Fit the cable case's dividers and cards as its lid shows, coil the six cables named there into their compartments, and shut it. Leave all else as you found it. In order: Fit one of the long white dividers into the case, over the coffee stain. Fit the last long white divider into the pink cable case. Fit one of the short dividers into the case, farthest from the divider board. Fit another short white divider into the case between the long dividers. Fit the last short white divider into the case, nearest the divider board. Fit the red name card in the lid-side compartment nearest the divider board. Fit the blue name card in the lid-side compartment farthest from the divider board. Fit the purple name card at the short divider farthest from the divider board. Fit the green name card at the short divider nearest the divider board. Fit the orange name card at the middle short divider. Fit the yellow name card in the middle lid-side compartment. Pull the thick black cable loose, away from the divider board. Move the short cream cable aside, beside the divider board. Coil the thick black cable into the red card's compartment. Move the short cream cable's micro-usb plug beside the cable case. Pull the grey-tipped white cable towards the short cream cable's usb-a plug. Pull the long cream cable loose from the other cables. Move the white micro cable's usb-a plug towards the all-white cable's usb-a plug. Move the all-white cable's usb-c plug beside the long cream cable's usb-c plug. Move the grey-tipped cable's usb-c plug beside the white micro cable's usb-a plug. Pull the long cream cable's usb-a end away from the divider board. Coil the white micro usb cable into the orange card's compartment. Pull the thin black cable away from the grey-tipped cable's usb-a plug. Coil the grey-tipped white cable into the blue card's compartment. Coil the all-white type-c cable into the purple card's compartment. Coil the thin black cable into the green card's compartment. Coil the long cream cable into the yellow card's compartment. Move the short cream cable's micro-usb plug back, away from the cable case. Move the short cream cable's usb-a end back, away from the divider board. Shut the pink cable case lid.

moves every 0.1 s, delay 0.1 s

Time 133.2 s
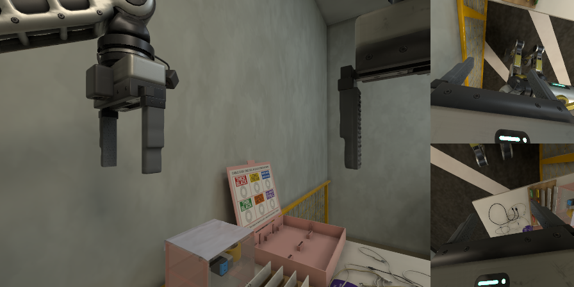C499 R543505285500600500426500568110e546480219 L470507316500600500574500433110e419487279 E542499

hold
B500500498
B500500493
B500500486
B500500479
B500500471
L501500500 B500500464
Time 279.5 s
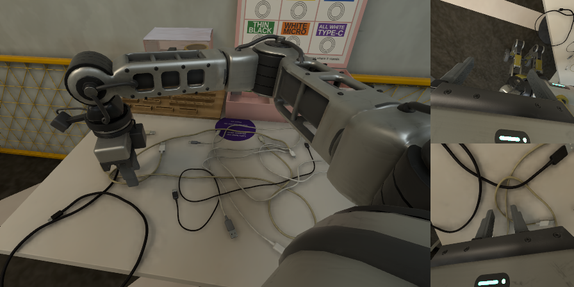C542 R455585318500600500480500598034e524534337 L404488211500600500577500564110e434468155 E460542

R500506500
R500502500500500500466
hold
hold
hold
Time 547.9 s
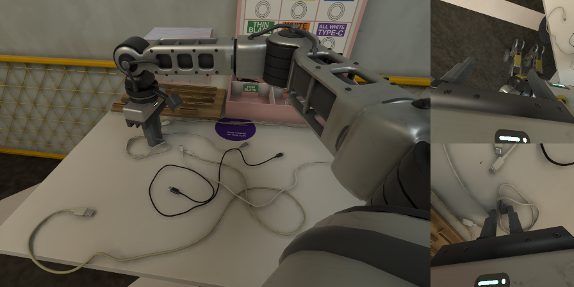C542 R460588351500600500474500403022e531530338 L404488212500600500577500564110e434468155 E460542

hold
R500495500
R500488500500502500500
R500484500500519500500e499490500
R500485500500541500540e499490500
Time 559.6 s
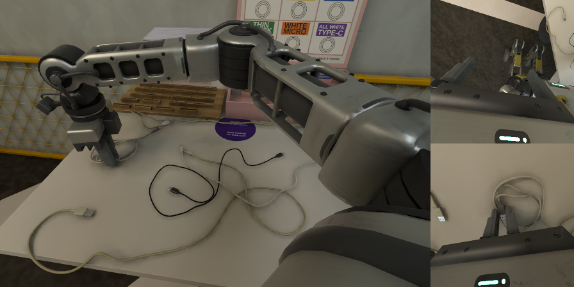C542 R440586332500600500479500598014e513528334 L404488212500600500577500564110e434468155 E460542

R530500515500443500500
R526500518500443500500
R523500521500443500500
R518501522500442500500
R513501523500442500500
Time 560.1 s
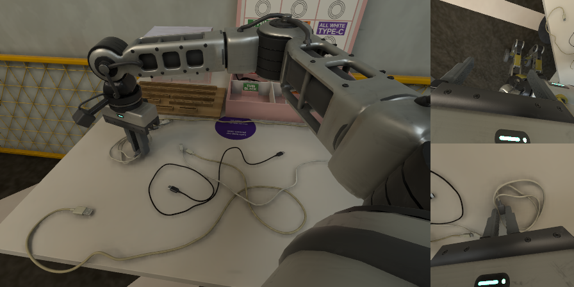C542 R455585340500600500405500532014e528526338 L404487212500600500577500564110e434468156 E460542

R508502522500442500500
R505504520501443500500
R501504516501443500500e498500500
R498503513500444500500e496498499
R497502509500453500500
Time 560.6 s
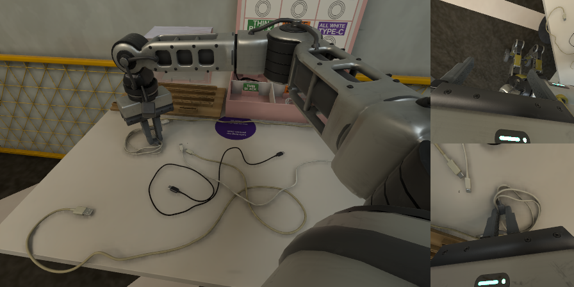C542 R460587350500600500425500434014e531528338 L404488212500600500577500564110e434468156 E460542

R498503506500465500500
R498501503500479500500
hold
hold
hold
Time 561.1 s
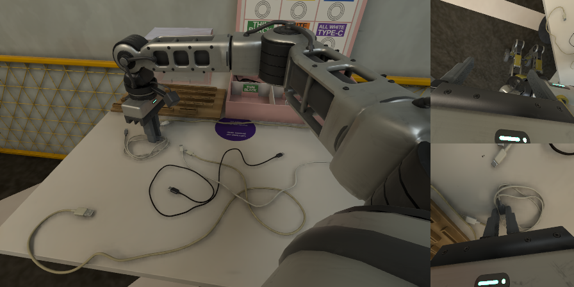C542 R458588353500600499470499404014e529529338 L404488211500600500577500564110e434468155 E460542

R500501500500500500510
R500501500500500500509
hold
hold
hold
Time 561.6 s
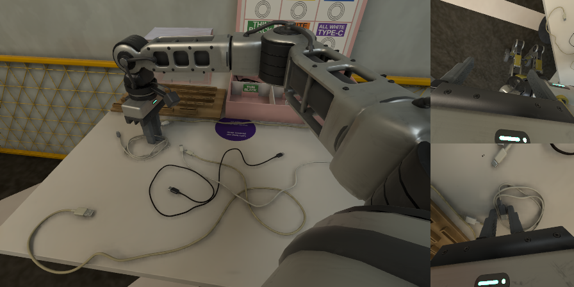C542 R458588353500600499470499404023e529529338 L404488212500600500577500564110e434468155 E460542

R500496500
R500489500500501500500
R500484500500517500500
R500484500500540500540
R500489500500554499540
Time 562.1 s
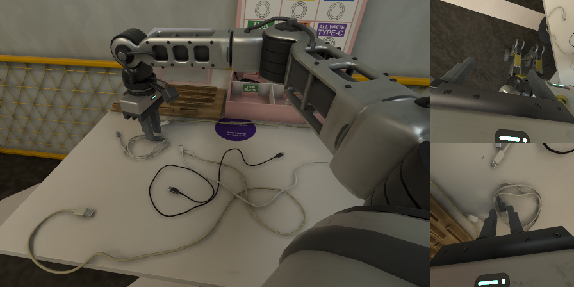C542 R458585353500600499462499408023e529527338 L404488212500600500577500564110e434468155 E460542

R499495501500557499535
R498499501500558500500
R499500501500558500500
R499500501500558500500
R498500501500558500500e497496500
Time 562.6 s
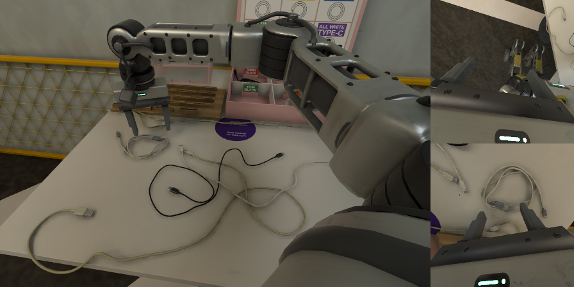C542 R458582354500600499401500485070e528526338 L404488212500600500577500564110e434468155 E460542

R498500501500558500500 Le501500500
R498500501500558500500
R499500501500559499500e498497499
R498498501500559500500
R499500501500558500500
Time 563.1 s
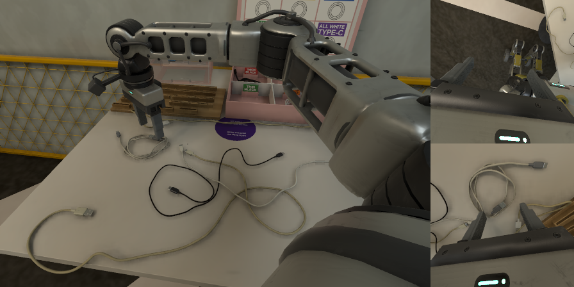C542 R457581354500600500439501579070e527525338 L404488212500600500577500564110e434468156 E460542

R499500501500558500500
R499500501500558499500
R499500501500558500500
R499500501500558500500
R499500501500558500500
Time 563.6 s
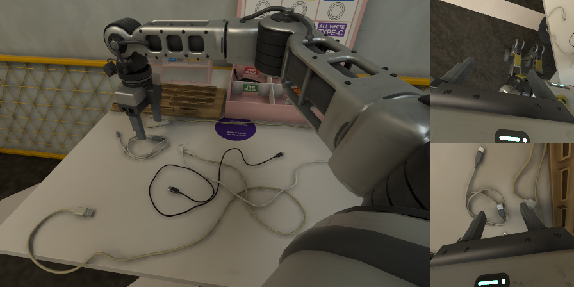C542 R457581355500600500539500592070e527524338 L404488212500600500577500564110e434468156 E460542

R498500501500558500500
R498499501500558500500e498494499
R499499501500558499500
R498499501500558500500
R498500501500558500500
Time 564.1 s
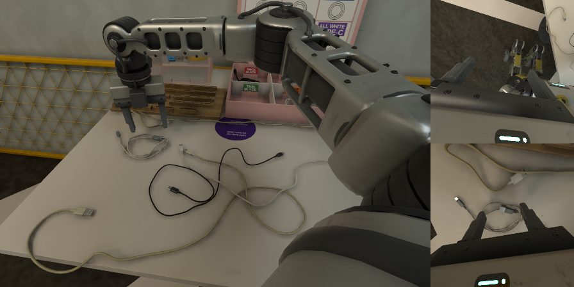C542 R456581355500600500599500511070e526522337 L404488211500600500577500564110e434468156 E460542

R498500501500558500500
R499500501499558500500
R499500501500559500500
R499500501500559499500
R498500501500557499500
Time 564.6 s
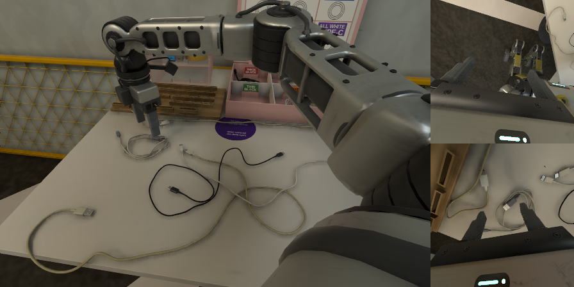C542 R455581356500600500558500418070e525522337 L404488212500600500577500564110e434468156 E460542

R499500501500541500500
R500500500500519500500
hold
hold
R500502490500499501464
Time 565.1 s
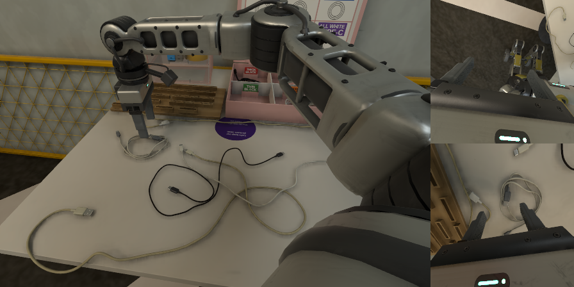C542 R455581356500600500502500400070e524521337 L404488212500600500577500564110e434468156 E460542

R501503481e507494501
R501503479e505485499
R499503480500499500500e497471495
R500503481e491455488
R501502480e488450483
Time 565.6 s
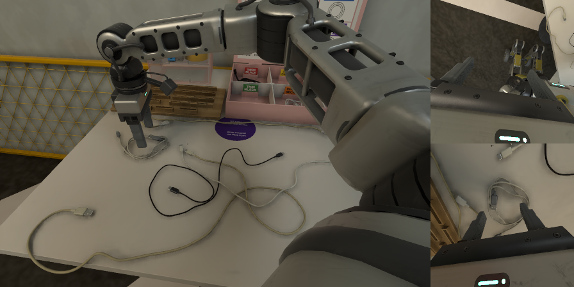C542 R455583348500600500504500400058e525516336 L404488212500600500577500564110e434468156 E460542

R503503479500501500500e486457481
R503506479e486467482
R502508483e487477485
R501511490e490491492
R501513496e493500497
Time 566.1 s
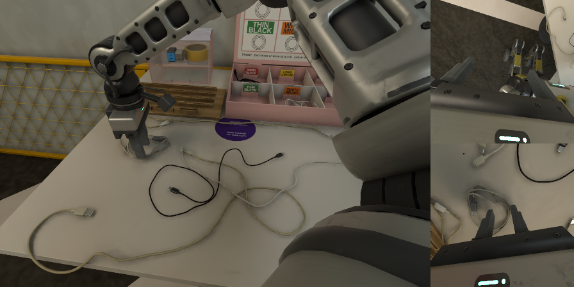C542 R455585338499600500503500400034e518495327 L404488212500600500577500564110e434468156 E460542

R500509500
R499503500500500500466
hold
hold
hold
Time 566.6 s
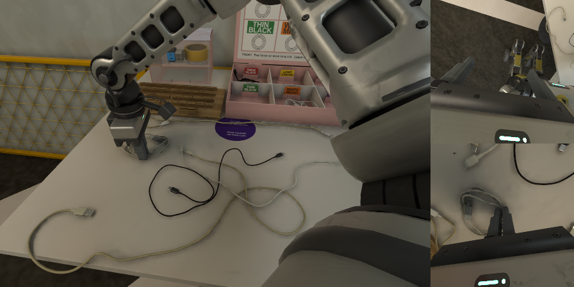C542 R455588337500600500503500400003e516495326 L404488212500600500577500564110e434468156 E460542

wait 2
R501498501
R501487501
R500474501
R499467501500497500500
R500465505500491500500
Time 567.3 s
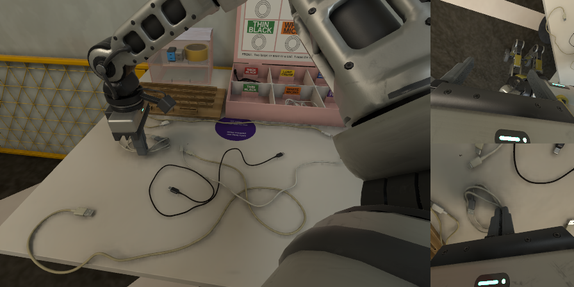C542 R456583337500600500503500400003e518493326 L404488212500600500577500564110e434468156 E460542

R500459512500480500500
R500453519500469500500e515502506
R501450524502463499500e513509509
R505452530505462497500e508506506
R509456535510463495500e504497499
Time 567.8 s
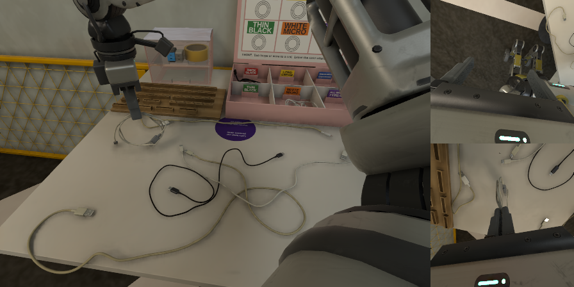C542 R456560344500600501543501410003e525491327 L404488212500600500577500564110e434468156 E460542

R510460536513466495500e503491495
R509469530511474496500
R506479521508482497500
R503490512505490498500
R501497504
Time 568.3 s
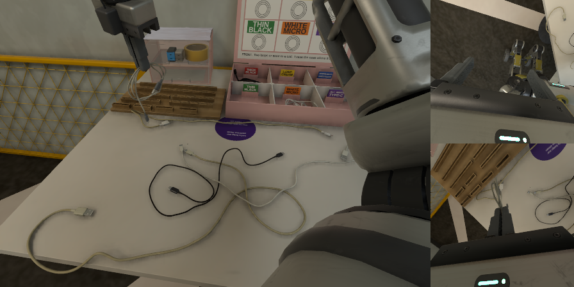C542 R460541360503598518583508445003e527489326 L404488211500600500577500564110e434468156 E460542

hold
hold
hold
hold
hold
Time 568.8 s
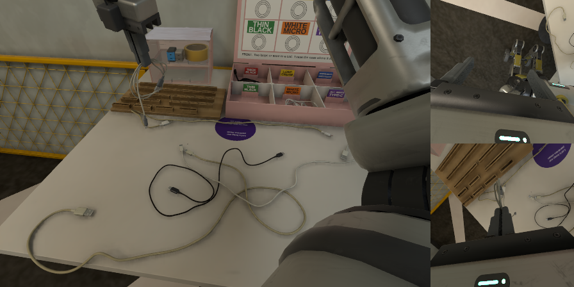C542 R460541361503598520585508448003e527489326 L404488212500600500577500564110e434468156 E460542

hold
hold
hold
hold
hold
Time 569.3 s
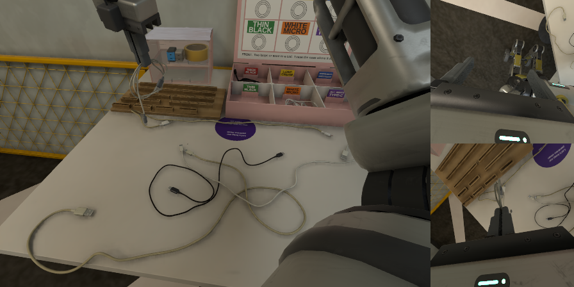C542 R460541361503598520585508447003e527489326 L404488212500600500577500564110e434468156 E460542

hold
hold
hold
hold
hold
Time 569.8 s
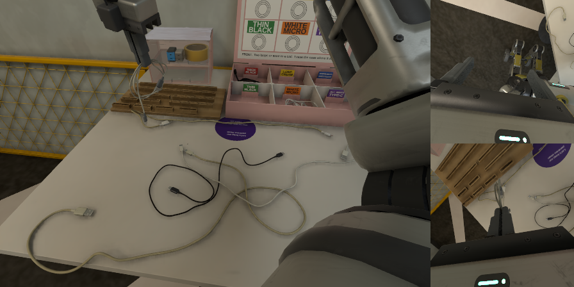C542 R460541361503598520585508447003e527489326 L404488212500600500577500564110e434468156 E460542

hold
hold
hold
R515497506503497499500
R531494513506495497500
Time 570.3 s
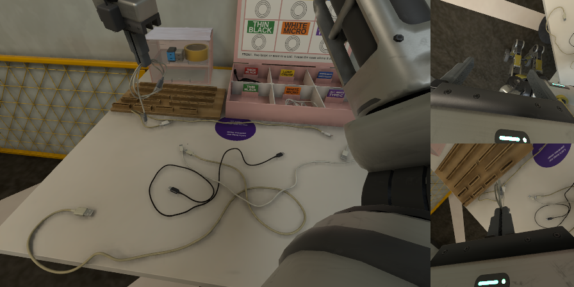C542 R460541361503598520585508447003e527489326 L404488212500600500577500564110e434468156 E460542

R547491519509493496500e542499504
R556490523510491494500e550504504
R561488525511490493500e553507501
R561488525512490493500e553514500
R560488524512490493500e553518498
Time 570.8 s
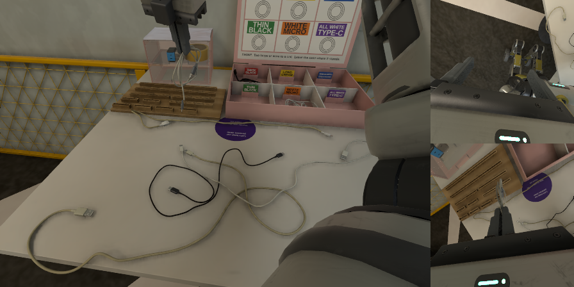C542 R485536371507593536592508461003e549489327 L404488212500600500577500564110e434468155 E460542

R561488524512490493500e551521495
R561488525511490493500e549528493
R560489525511490494500
R559491523509492495500
R557493521507494496500
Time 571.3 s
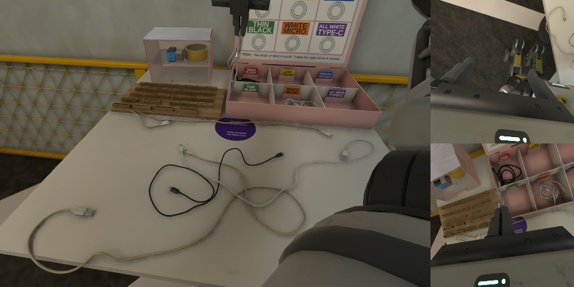C542 R517530384509582556598503480003e576503324 L404488211500600500577500564110e434468156 E460542

R555497520505496497500
R554500519503498498500
R553502518
R552503518
R552504518
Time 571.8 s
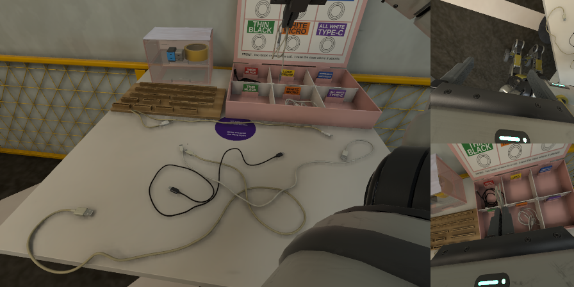C542 R547529394508578563599500487003e591519318 L404488212500600500577500564110e434468156 E460542

R553503518500500500500
R553503517
R552503517499500500500
R549503516
R545503515
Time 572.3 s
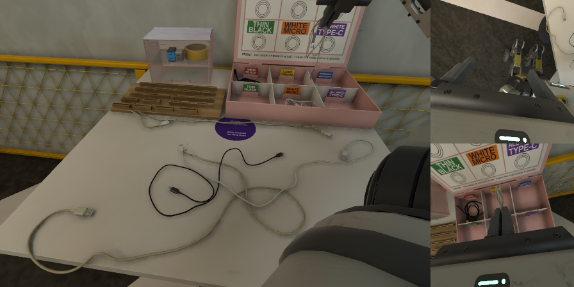C542 R575530404508578562599500487003e595527315 L404488212500600500577500564110e434468156 E460542

R536502512
R526501509
R520499507
R518499506
R511500504
